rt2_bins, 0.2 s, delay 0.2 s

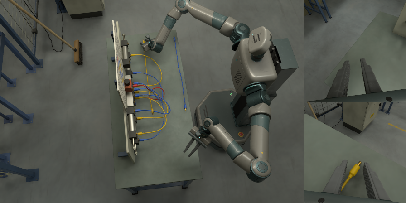R 704 -495 878, 35 -68 -65, -89 -46 0, 39. L 517 464 1068, 51 43 -74, 65 -76 1, 26. Base. Camera 706 783 2715, -1 -38 -93, -99 11 -4

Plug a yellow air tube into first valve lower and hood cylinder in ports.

0 128 128 128 128 128 128 176 128 128 128 128 128 128 202 128 128 128
